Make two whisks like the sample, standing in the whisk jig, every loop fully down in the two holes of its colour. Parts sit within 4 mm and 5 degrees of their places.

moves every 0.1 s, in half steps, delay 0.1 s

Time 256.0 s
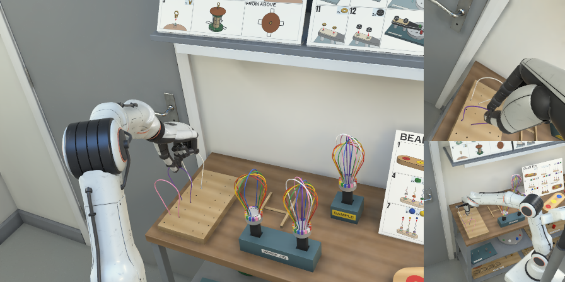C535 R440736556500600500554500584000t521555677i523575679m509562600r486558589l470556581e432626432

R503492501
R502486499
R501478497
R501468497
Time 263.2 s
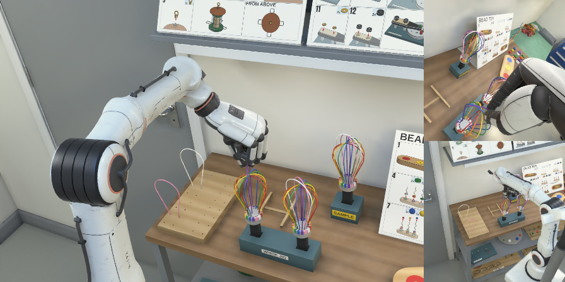C535 R495701507497600503599504484000t522555676i523574678m509562597r486558586l469557578e437619406

R499500498500498496500
R499500498500498496500
hold
R499498498499500498500
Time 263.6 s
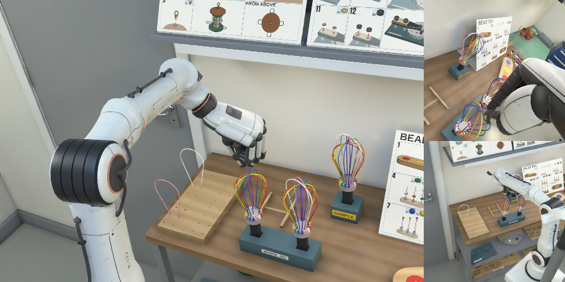C535 R495701507500600503599500485000t522555676i523574678m509562597r486558586l469557578e436619406

hold
hold
hold
hold
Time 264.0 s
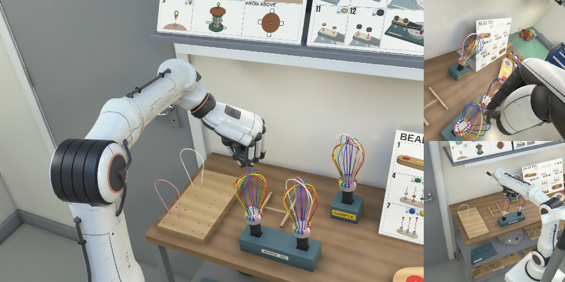C535 R495701507501600502599499485000t522555676i523574678m509562597r486558586l469557578e436619406

hold
hold
hold
hold
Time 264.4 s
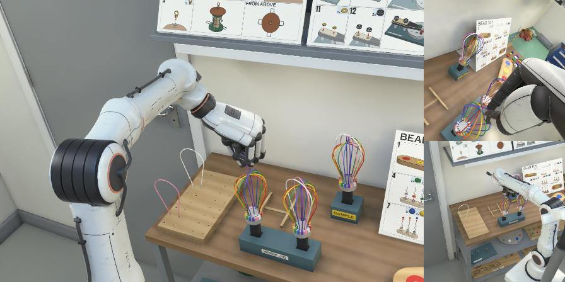C535 R495701507501600502599500485000t522555676i523574678m509562597r486558586l469557578e436619406

hold
R500500500
hold
R499500498
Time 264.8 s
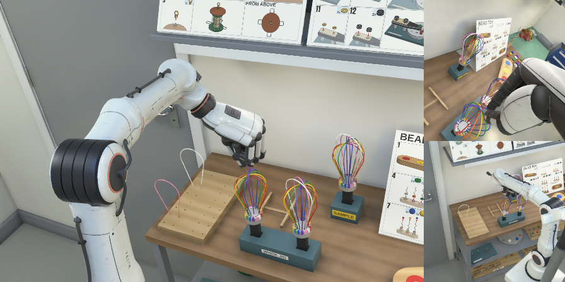C535 R495701507501600502599500485000t522555676i523574678m509562597r486558586l469557578e436619406

hold
R499500498
R499502498
hold
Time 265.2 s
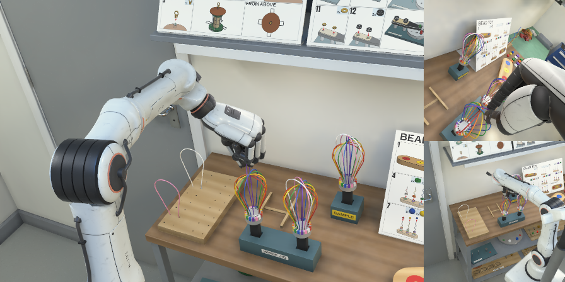C535 R495702507501600502599499485000t522555676i523574678m509562597r486558586l469557578e436619406

R499500498
R499500498
R499500498
R499500498
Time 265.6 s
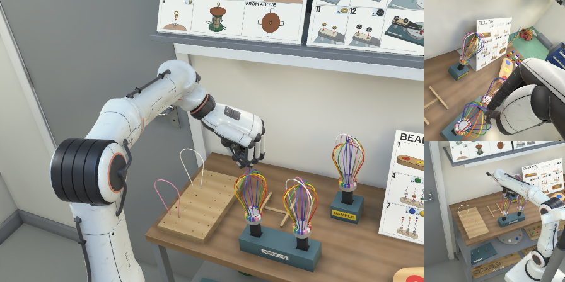C535 R495702507501600502599500485000t522555676i523574678m509562597r486558586l469557578e436619407

R499500498
R499502498
hold
R499502498
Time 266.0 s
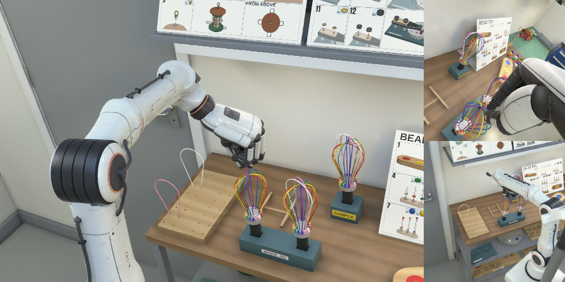C535 R494702507501600502599499485000t522555676i523574678m509562597r486558586l469557578e436619407

R499504498
R500506500
R502506499
R501508497
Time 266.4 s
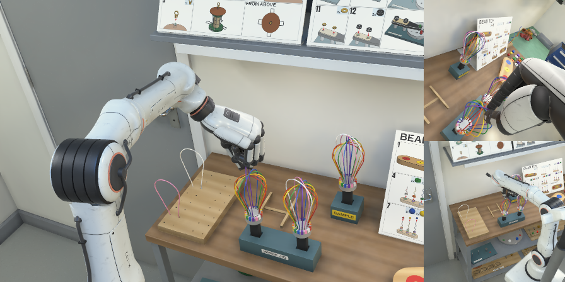C535 R494704508501600502599499485000t522555676i523574678m509562597r486558586l469557578e436619407

R502508496t500503499i500497499
R503508498t500501500i500499500
R506508499t500499500i500501500
Ri500501500
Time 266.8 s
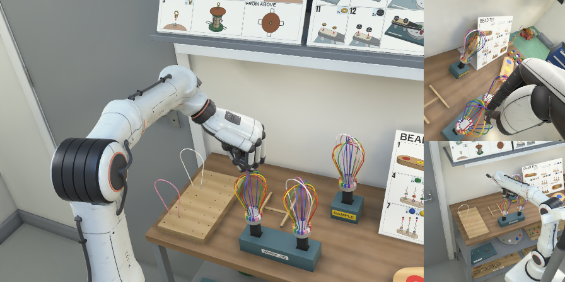C535 R495706507501600502599500485000t522555676i523575679m509562597r486558586l469557578e436619407

R501502497t500498500i500502500
Rt500497500i499502500
Rt500494500i499507500m500500501r500500501l500500501
Rt500496500m500500503r500500503l500500502
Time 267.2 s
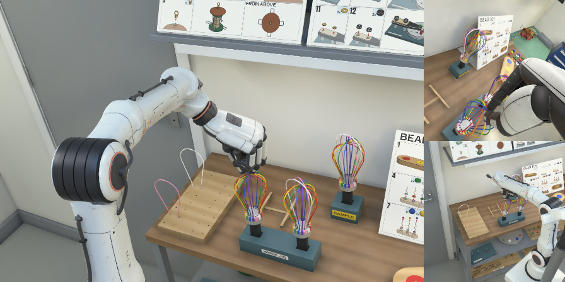C535 R495707507501600502599500485000t522553676i523577679m509562597r486558586l469557578e436619407

Rt500499500l501498504
Rm499500503r500500503l501498504
R502498499m499500503r500500503l500500502
R500482500m500500503r500500503l500500502
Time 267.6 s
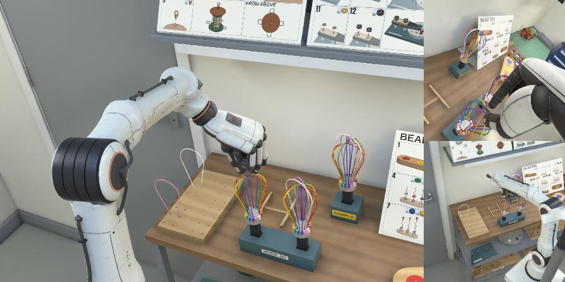C535 R495707507501600502599500485002t522549676i522583679m509562600r486558590l470555582e436619407

R494462501500498500500m500500503
R469460515500484500500t500499500m500500503r500499502
R441474527500468500500
R419494541499460498500
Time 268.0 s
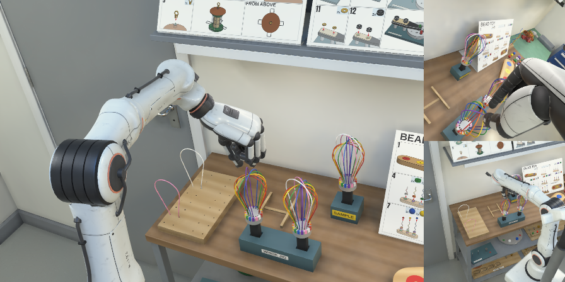C535 R492701509501600502599500490002t522550676i522583679m509562604r486558593l469555584e436619406

R408508545500456500500
R406526546498450501500
R416540543499448503500
R416552543501448502500
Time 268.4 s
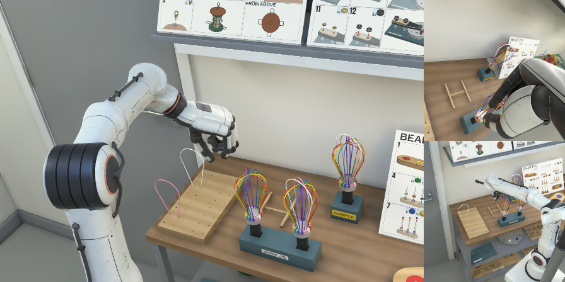C535 R474702518501600501597499523003t521549676i522583679m509562605r486557593l469555584e434619403

R414556544501448502500
R412558543501446502500
R410560544502446503500
R416556543502450503500
